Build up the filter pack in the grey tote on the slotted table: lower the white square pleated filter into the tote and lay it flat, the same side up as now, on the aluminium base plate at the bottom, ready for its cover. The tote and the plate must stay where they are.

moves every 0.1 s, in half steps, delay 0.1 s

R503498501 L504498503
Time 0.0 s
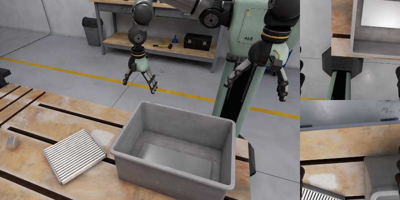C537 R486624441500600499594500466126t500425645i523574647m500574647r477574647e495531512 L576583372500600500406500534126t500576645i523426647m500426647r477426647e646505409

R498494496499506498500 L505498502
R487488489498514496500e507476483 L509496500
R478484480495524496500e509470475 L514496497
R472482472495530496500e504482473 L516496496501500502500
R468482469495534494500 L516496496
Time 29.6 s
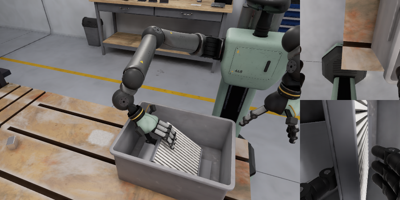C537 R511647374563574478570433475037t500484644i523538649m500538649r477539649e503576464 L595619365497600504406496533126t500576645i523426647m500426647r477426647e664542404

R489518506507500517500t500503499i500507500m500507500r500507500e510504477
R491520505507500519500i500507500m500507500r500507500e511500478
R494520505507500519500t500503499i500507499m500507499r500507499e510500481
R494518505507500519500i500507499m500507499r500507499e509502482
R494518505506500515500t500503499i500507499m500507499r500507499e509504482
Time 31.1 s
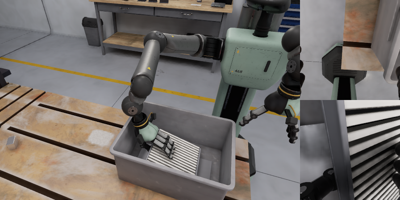C537 R504662377537592487586461468060t500491642i523568646m500569645r477570646e505580457 L595619365497600504406496533126t500576645i523426647m500426647r477426647e664542404

R499508503500500504500i500506497m500506497r500506497e502512490
R499508503501500506500i500506497m500506497r500506497
R502508504503500505500i500506497m500506497r500506497
R502508504503500505500i500506497m500506497r500506497
R501506502i500506497m500506497r500506497
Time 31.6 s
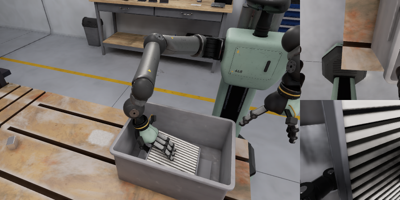C537 R503665377532594488588466468068t500492641i523578642m500578641r477579642e505582457 L595619365497600504406496533126t500576645i523426647m500426647r477426647e664542404

R499506503502500504500i500506497m500506497r500506497
R501504502t500501500i500506497m500506497r500506497
Rt500502499i500505497m500505497r500506496
Rt500502499i500504498m500504498r500506496
Rr500506496
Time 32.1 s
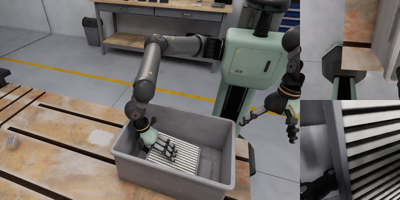C537 R503667377530595490589468467077t500492641i523586637m500587637r477588638e505582456 L595619365497600504406496533126t500576645i523426647m500426647r477426647e664542404

Ri500502499m500502499r500504498
Ri500502499m500502499
Ri500502499r500502499
Rr500502499
Ri500502500m500502500r500502499
Ri500502500r500502499
R502498504498500501500i500502499m500502499r500502498
R500502504i500503498m500503498r500502499
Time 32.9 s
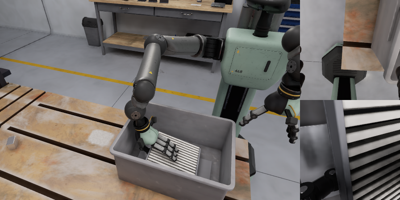C537 R503667377530595489589468467081t500493641i523592635m500592635r477596633e505582456 L595619365497600504406496533126t500576645i523426647m500426647r477426647e664542404

R497506504499500503500i500504498m500504498r500502499
R497508504i500503499m500503499
R497508504501500502500i500502499m500502499r500502499
R497506504502500504500i500503498m500503498r500502498
R499508503i500504497m500504497r500503498
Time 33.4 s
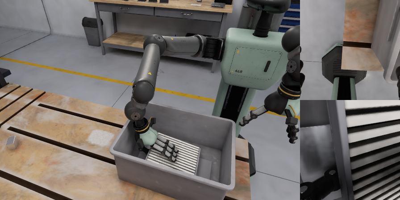C537 R502669378529595489589469467085t500494641i523596633m500596633r477599631e505583456 L595619365497600504406496533126t500576645i523426647m500426647r477426647e664542404

R501510502
R503496501i500503498m500503498
Ri500502498r500502498
Ri500502498m500502498
Ri500502498m500502498
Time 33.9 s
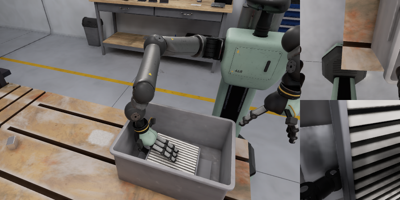C537 R501670378528596490590470467088t500495640i523601630m500601630r477602629e505583456 L595619365497600504406496533126t500576645i523426647m500426647r477426647e664542404

Ri500501500
Rm500501500
R501498502501500502500i500501500r500501500
R496496505500500504500m500501500
R492496506502500508500i500502498
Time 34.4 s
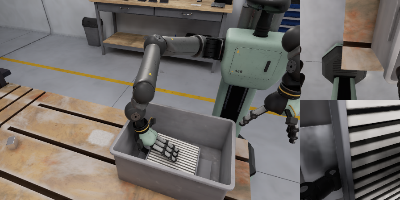C537 R501670378528596490590470467091t500495640i523603629m500603628r477603628e505583456 L595619365497600504406496533126t500576645i523426647m500426647r477426647e664542404

R490494507503500510500i500502498m500502498r500502498
R489494506503500510500m500502498r500502498
R490494507505500509500
R490490507506500511500r500502498
R493474504504500512500i500502498m500502498r500502498
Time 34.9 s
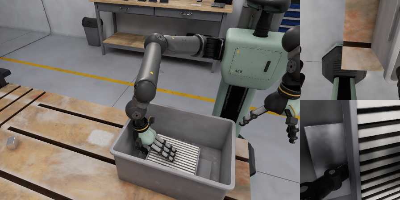C537 R498669379520598492592478467093t500494641i523604628m500605627r477606626e506581455 L595619365497600504406496533126t500576645i523426647m500426647r477426647e664542404

R499452503502500508500m500502498r500502498
R505424502501500502500i500502498
R512404498499500494500i500502498
R524396494494500485500r500499501
R533396490491500478500e525456496
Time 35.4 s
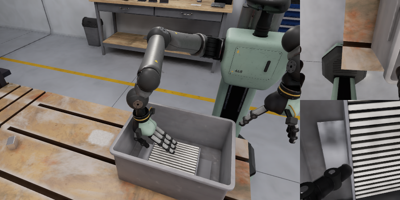C537 R497657379516599494593483466095t500494640i523606626m500607625r477608624e509573455 L595619365497600504406496533126t500576645i523426647m500426647r477426647e664542404

R536396488491500473500e531452495
R538394487490500472500r500498501e532456492
R541396488489500470500r500498502e530460493
R536410491490500472500r500498502e526468493
R522444495493500483500
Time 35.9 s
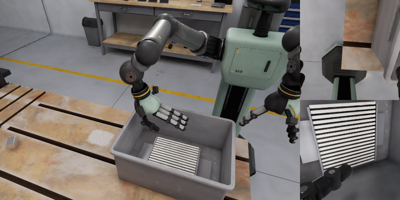C537 R506628376537592485586460469095t500494640i523607625m500607625r477605626e515561456 L595619365497600504406496533126t500576645i523426647m500426647r477426647e664542404

R509482500
Rr500499501
hold
hold
hold
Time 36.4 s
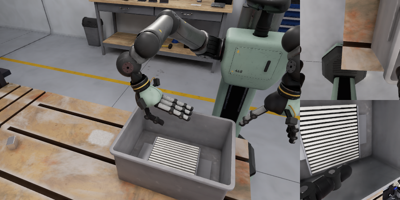C537 R509619375547587482582450471095t500494640i523607625m500607625r477604628e517558456 L595619365497600504406496533126t500576645i523426647m500426647r477426647e664542404

hold
hold
hold
hold
hold
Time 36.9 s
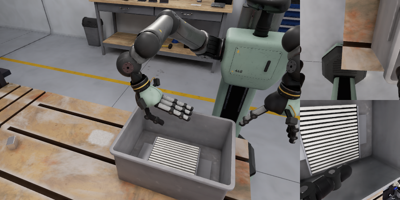C537 R509619375547587482582450471095t500494640i523607625m500607625r477604628e517558456 L595619365497600504406496533126t500576645i523426647m500426647r477426647e664542404

hold
hold
hold
hold
hold
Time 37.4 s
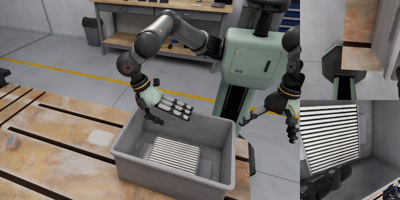C537 R509619375547587482582450471095t500494640i523607625m500607625r477604628e517558456 L595619365497600504406496533126t500576645i523426647m500426647r477426647e664542404

done
